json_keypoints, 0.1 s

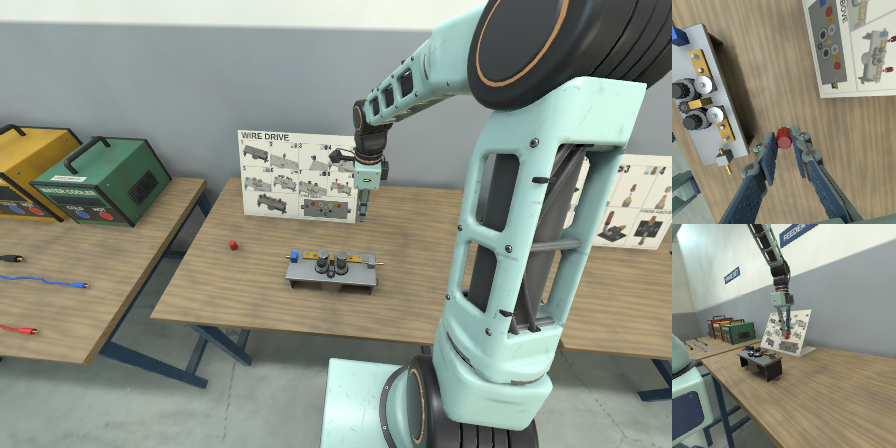R 490 116 175, 0 0 -100, 100 2 0, 22. Base. Camera -3 143 692, 64 6 -76, 10 -100 0
{"arm": {"points": [489.3, 116.2, 295.4, 468.8, 115.4, 175.3, 510.5, 116.1, 175.5]}, "base": [0.0, 0.0, 0.000]}

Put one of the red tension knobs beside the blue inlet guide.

{"arm": {"points": [454.1, 162.4, 297.2, 442.9, 162.2, 177.2, 464.6, 162.6, 177.1]}, "base": [-0.1, 0.1, 0.000]}
